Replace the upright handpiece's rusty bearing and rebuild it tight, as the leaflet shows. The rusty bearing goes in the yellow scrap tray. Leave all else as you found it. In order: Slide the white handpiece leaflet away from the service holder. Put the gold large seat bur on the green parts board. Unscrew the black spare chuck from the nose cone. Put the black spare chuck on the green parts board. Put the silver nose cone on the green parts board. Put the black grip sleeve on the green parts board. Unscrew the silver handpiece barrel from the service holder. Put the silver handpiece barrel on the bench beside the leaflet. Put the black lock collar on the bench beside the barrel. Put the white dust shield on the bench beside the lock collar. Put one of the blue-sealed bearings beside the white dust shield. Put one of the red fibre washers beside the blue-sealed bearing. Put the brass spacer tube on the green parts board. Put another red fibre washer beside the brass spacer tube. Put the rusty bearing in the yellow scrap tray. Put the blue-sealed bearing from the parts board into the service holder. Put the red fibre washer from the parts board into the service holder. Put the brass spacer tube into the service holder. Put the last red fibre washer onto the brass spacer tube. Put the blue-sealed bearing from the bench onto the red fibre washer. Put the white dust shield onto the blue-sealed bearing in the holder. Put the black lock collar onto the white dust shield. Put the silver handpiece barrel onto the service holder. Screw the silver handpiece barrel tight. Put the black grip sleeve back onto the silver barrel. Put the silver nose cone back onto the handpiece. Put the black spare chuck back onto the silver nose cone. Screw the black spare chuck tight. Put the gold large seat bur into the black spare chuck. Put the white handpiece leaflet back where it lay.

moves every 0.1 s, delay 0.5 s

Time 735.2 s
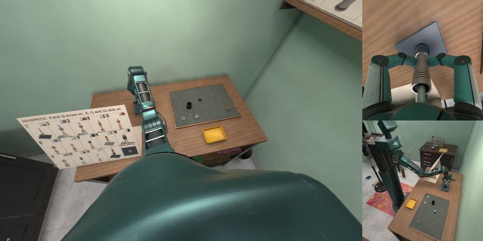C559 R436645378500600500585500447022t500479636i516509636m484509635e472607309

Rt500499500i501500500m499500500
Rt500498500m499501500
R500499498500505500500t500498500i501501500m498501500
R500500498500522500500t500497500i502501500m498501500
R501500498500538500500m498501500
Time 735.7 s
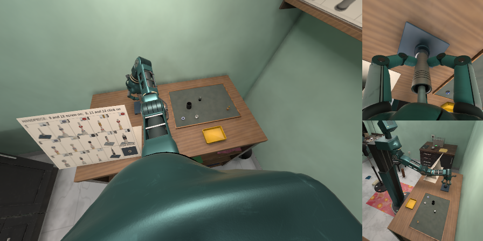C559 R436645378500600500596500528022t500479636i516509636m484509635e471590319

R501500498500549500500t500499500
R500499499501554500500i502501500m498501500
R500500498501556500500m498501500
R500500498501556500500t500502500i499499500m500500501
R499500499501541500500t500506500i496498500m504498500
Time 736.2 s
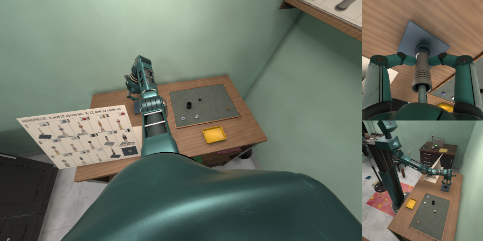C559 R436645378500600500599500511029t500475636i519511636m481511636e472598315

R499500499500520500500m504498500
R500500499500506500500t500499500i496497500m504497500
Rt500498500i500500499m502499500
R501500498500484500500t500504498i495497497m505497497
R501500498500461499500t500510495i489494492m511494492
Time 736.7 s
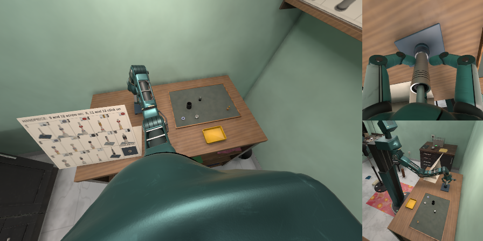C559 R436645378500600500568500427030t500476636i520512636m480512636e470611306

R501500499500446500500t500511494i487493491m511493491
R501499499500442500500t500511493i487492490m512493491
R500499499500445501500t500512493i485491489m513492490
R500499499500451501500t500513492m514492489
R500499499500458501500t500509494i488493492m511494492
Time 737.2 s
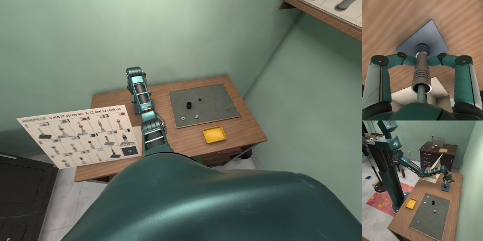C559 R436645378500600500571500430024t500478637i517510636m484509636e471610307

R500499498500475500500t500503498i495497498m504498498
Rt500499500i501500500m499500500
Rt500498500
Rt500498500i502501500m499501500
Rt500498500m498501500
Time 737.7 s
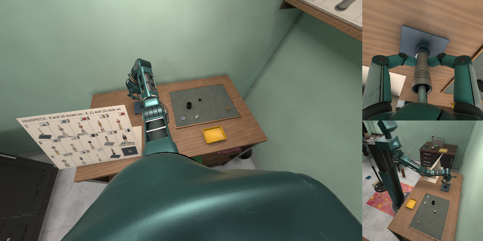C559 R436645378500600500599500515022t500479636i517510635m484509635e472593318

Rt500498500i502501500m498501500
Rt500499500i502501499
R501500499500503500500
R501500499500519500500i501501500m498501500
R501499498500536500500m498501500
